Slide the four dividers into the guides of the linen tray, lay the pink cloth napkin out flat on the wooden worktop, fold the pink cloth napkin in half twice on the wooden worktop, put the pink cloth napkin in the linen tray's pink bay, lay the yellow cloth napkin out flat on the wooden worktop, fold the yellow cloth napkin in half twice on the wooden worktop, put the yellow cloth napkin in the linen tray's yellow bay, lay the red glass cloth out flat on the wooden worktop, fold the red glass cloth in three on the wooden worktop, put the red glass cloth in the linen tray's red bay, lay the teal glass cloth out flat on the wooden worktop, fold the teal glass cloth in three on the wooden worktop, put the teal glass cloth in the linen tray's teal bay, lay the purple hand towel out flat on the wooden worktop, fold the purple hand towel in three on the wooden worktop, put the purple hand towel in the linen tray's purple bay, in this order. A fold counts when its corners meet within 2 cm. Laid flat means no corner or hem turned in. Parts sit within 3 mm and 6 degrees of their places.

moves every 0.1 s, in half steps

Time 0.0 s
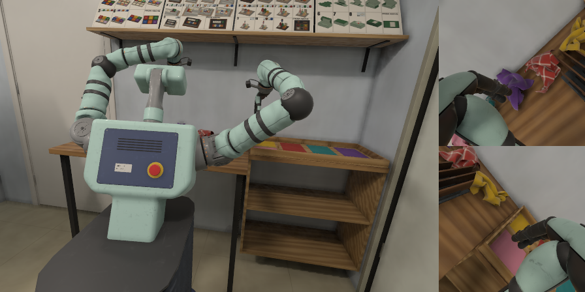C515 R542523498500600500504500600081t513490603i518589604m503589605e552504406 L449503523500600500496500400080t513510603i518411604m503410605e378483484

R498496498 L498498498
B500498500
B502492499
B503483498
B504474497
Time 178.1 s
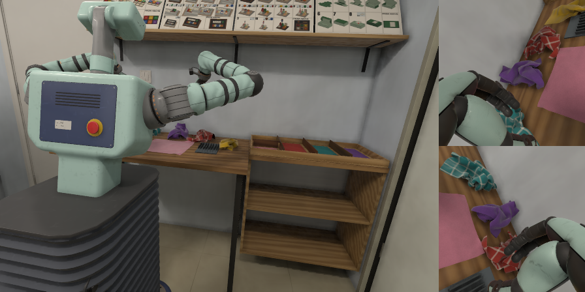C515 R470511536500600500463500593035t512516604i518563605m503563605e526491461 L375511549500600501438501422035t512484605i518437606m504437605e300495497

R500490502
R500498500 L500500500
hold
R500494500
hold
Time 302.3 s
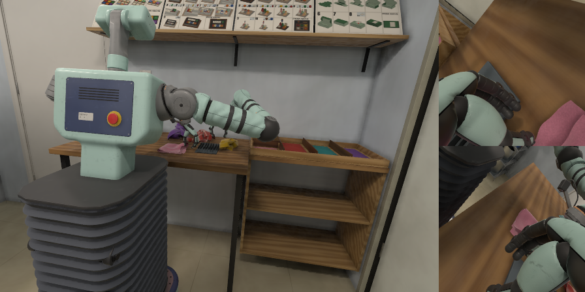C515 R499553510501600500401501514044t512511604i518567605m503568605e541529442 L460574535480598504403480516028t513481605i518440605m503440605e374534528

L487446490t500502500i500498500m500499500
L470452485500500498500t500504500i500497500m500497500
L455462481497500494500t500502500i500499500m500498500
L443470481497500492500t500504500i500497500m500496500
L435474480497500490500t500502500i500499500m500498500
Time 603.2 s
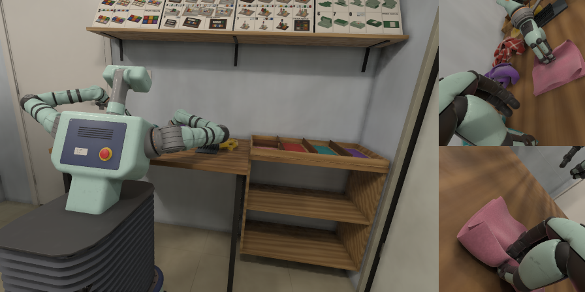C515 R415581562489599502402489515000t514536602i517548604m503549604e501553517 L358553568516599507408517464035t513485604i518437605m503437606e272528515

Rm500497499
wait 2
Rm500497499
R500496498t501513495
R498490498
R496486498i500491497
R496480498500498498500m500496499
R494476499i499490496
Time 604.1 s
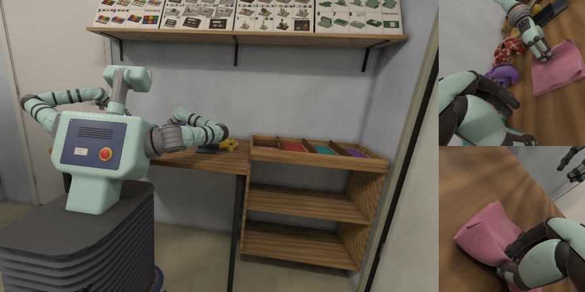C515 R414578562490599502401490514000t514536603i518548605m503548604e500551518 L358553568516599507408517464035t513485604i518437605m503437606e272528515

R494474499t501513494
R494476499
R492476499500500502500
R490476499
R490474499500500502500
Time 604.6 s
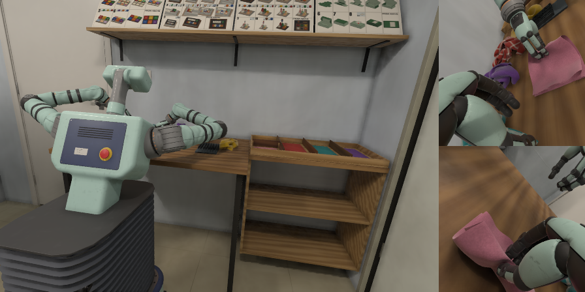C515 R411572562489599502402489514000t514536603i517549604m503548604e498548520 L358553568516599507408517464035t513485604i518437605m503437606e272528515

R490476499500500504500
R492478499
R494480499500500502500
R494482499500500502500
R494486499500500502500
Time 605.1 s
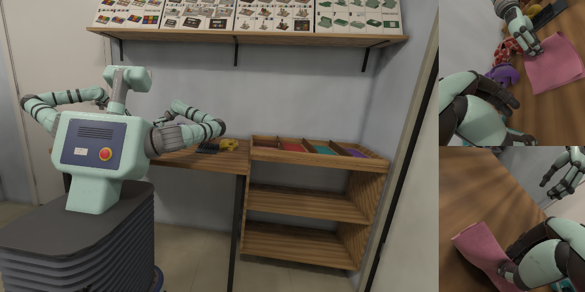C515 R409568562487599502402487514000t514536603i517549604m503548604e497546521 L358553568516599507408517464035t513485604i518437605m503437606e272528515

R496490498
hold
hold
hold
R498492498500500502500
R492484499
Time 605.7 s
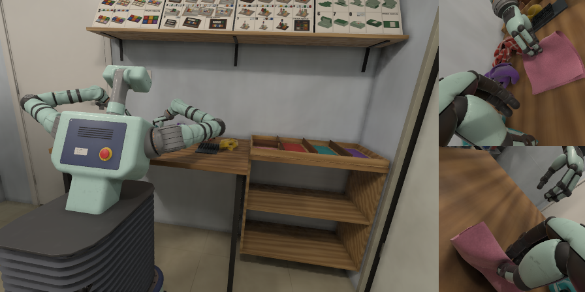C515 R408566563486599502402486514000t514536603i517549604m503548604e496546522 L358553568516599507408517464035t513485604i518437605m503437606e272528515

R488478499500500504500
R486476500503500506500
R486474500503500506500
R484474500501502506500
R484474500501502506500
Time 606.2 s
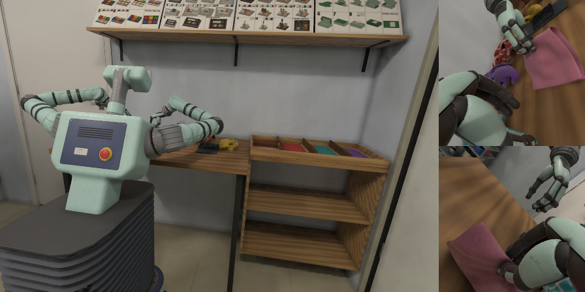C515 R404560563481598503403481514000t514536603i517549604m503548604e494544524 L358553568516599507408517464035t513485604i518437605m503437606e272528515

R488472499
R490472499502500504500
R494470499503500506500
R498468498501500506500
R500466498500500504500
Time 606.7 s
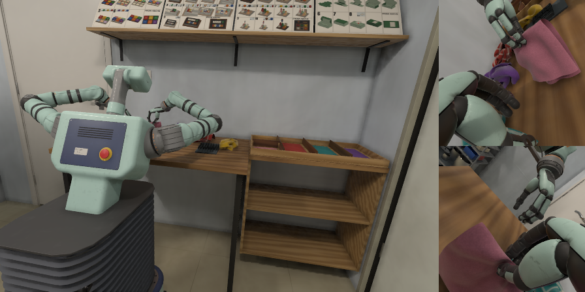C515 R401552564477597504404477514000t514536603i517549604m503548604e492541525 L358553568516599507408517464035t513485604i518437605m503437606e272528515

R500468498500500504500
R502470498500500504500
R502472498500500504500
R502476498
R500486498
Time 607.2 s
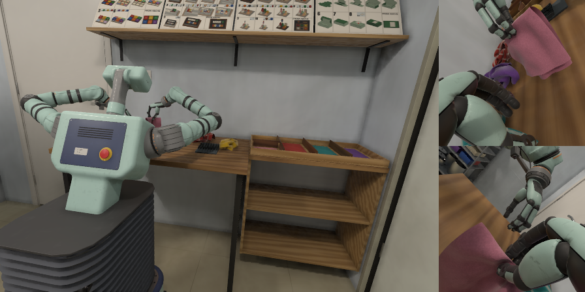C515 R401546564475597504404475514000t514536603i517549604m503548604e491538525 L358553568516599507408517464035t513485604i518437605m503437606e272528515

R500494498
hold
hold
hold
hold
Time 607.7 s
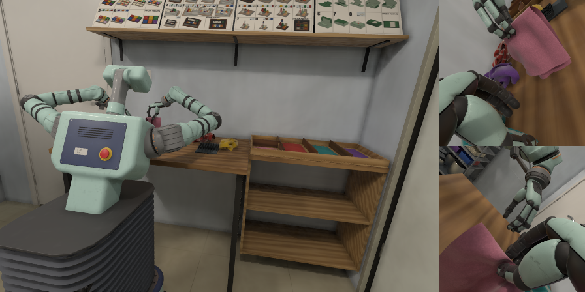C515 R401545564475597504404474514000t514536603i517549604m503548604e491538525 L358553568516599507408517464035t513485604i518437605m503437606e272528515

hold
hold
hold
hold
hold
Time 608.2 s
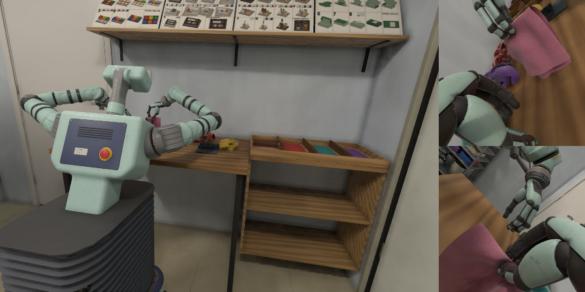C515 R401546564475597504404474514000t514536603i517549604m503548604e491538525 L358553568516599507408517464035t513485604i518437605m503437606e272528515

hold
hold
hold
hold
hold
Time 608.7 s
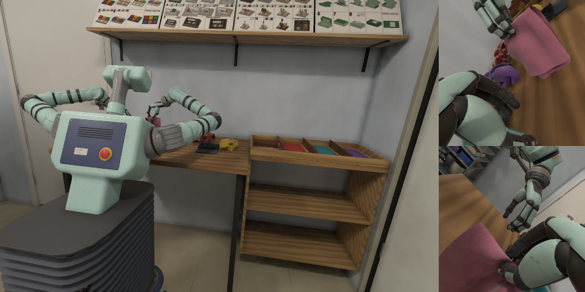C515 R401546564475597504404475514000t514536603i517549604m503548604e491538525 L358553568516599507408517464035t513485604i518437605m503437606e272528515

hold
hold
hold
hold
hold
R504496498500506502500
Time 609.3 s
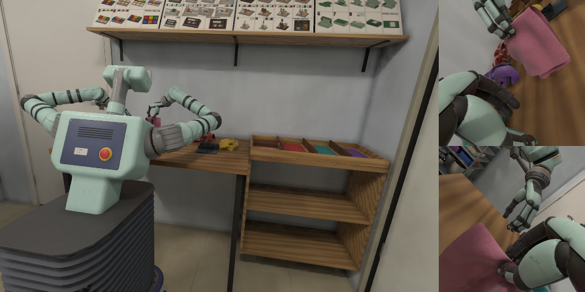C515 R401545564475597504404474515000t514536603i517549604m503548604e491538525 L358553568516599507408517464035t513485604i518437605m503437606e272528515

R508494497500512502500
R510492499500518500500
R512492499502522500500
R512492499502524500500
R512492499500526500500
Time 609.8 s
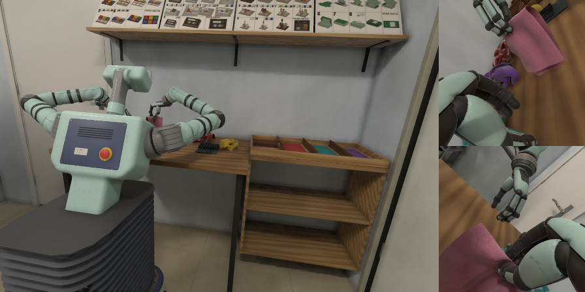C515 R403544564475597509408474531000t514536603i517549604m503548604e495535521 L358553568516599507408517464035t513485604i518437605m503437606e272528515

R512490497500526500500
R512490497500526500500
R512492497500526500500
R512492499500524500500e510478485
R512492499500524500500
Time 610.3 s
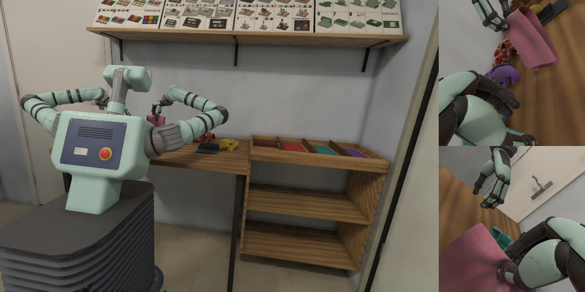C515 R407543565479597515420474554000t514536603i517549604m503548604e499529517 L358553568516599507408517464035t513485604i518437605m503437606e272528515

R512494497500526500500
R512494499500526500500
R510492499500524500500
R510492499500526500500
R512492497502526500500
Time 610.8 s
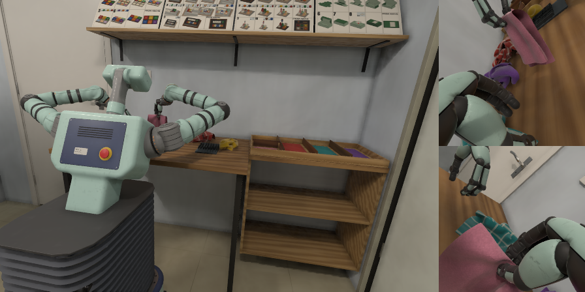C515 R410542565483596520436474572000t514536603i517549604m503548604e500524514 L358553568516599507408517464035t513485604i518437605m503437606e272528515

R512492497502524500500
R510492497500524500500
R510492499500526498500
R512492499500526498500
R512492499500526500500
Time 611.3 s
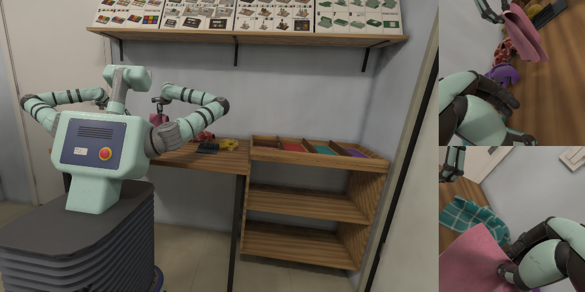C515 R413540565488597523455474585000t514536603i517549604m503548604e499518512 L358553568516599507408517464035t513485604i518437605m503437606e272528515

R510492499500526500500
R510492499500524500500
R510492499502524500500
R510492499502526500500
R512492497500526500500
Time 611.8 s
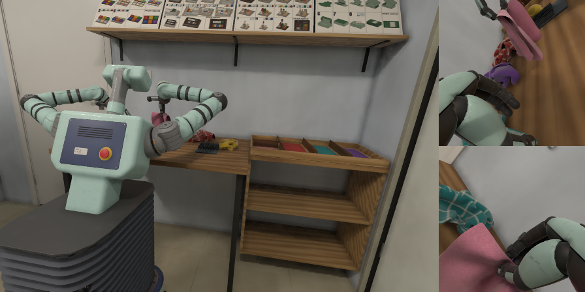C515 R416539566494596526477473594000t514536603i517549604m503548604e496513511 L358553568516599507408517464035t513485604i518437605m503437606e272528515

R512492499500526498500
R512492499500526498500
R512492499500526500500
R512494499500524500500
R512494501500524500500
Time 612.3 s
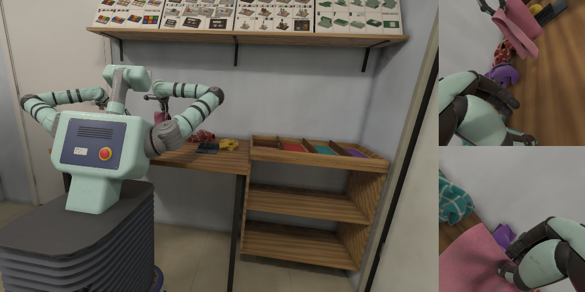C515 R419538566500597526500474597000t514536603i517549604m503548604e492507511 L358553568516599507408517464035t513485604i518437605m503437606e272528515

R510492499500524500500
R508492499502520500500
R506494497502516500500
R504496498
R502496498
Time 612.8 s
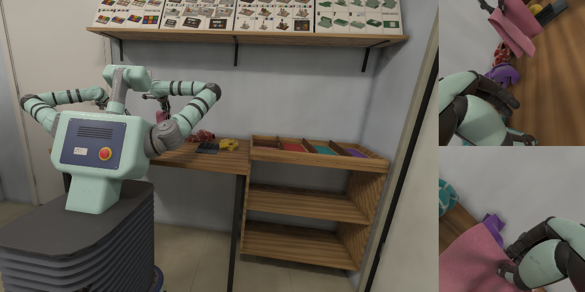C515 R421537566504596526514473595000t514536603i517549604m503548604e488503511 L358553568516599507408517464035t513485604i518437605m503437606e272528515

hold
hold
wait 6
R504496498500500504500
R507496495501498510500
R509498495502496518500
